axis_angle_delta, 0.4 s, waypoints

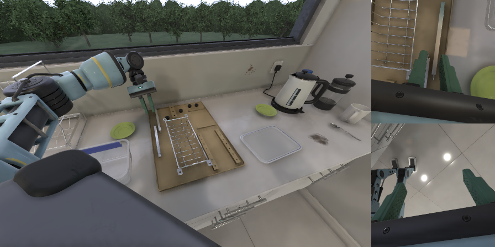R 354 -381 1107, 0 0 -100, 20 -98 0, 90. L 510 391 1006, -27 -42 -87, -61 77 -18, 20. Base. Head 26 43. Camera 171 37 1355, 65 33 -68, 45 -90 0

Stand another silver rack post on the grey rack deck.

right position: 0.0 0.0 0.0
left position: -0.1 0.0 -9.5; rotation: 0.09 0.96 0.27 15.1
base: 0.0 0.0 0.0
